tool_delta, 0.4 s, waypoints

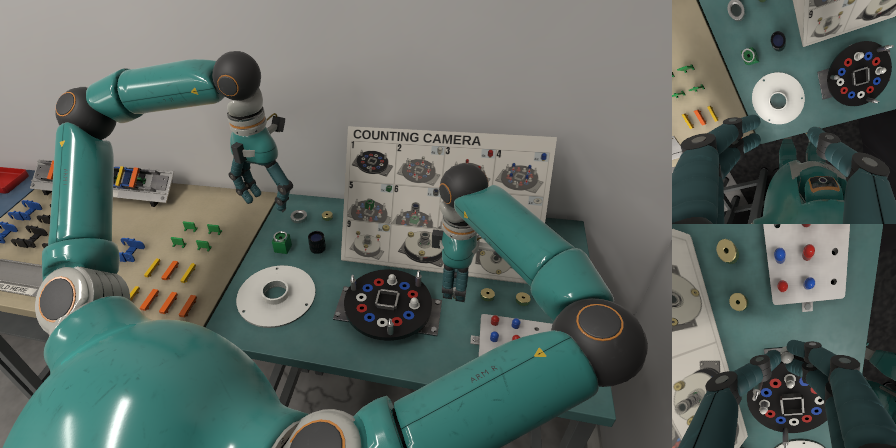R 159 695 605, 2 100 0, -30 1 -95, 4, tips 0 -11 145, 12 11 147, -12 9 147. L -178 528 702, 0 100 0, 82 0 -57, 52, tips 0 35 146, 12 -34 147, -12 -34 147. Base. Camera 789, -6 65 76, 100 9 0

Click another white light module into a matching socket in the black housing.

R355506504499499505496t500506497i500494498m500495498 L500500500500500500499t500500500i500500500m500500500
